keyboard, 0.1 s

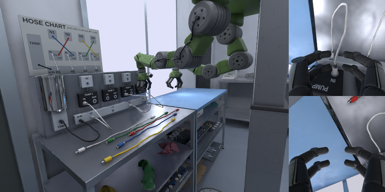R 240 168 1203, -8 100 6, -93 -5 -36, 36, tips 18 -26 131, 18 26 131, -18 26 131, -18 -26 131. L -3 166 1140, 9 98 15, -61 17 -77, 25, tips 18 21 130, 18 -20 130, -18 -22 130, -18 21 131. Base. Camera 1163, -1 18 98, 100 5 0

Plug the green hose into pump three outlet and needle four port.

R> a3 f3 s8 e2 L> d1 r1 s19 k1 q4 j1 z6 thumb 0 6 0 index 0 -6 0 middle 0 -5 0 ring 0 5 0
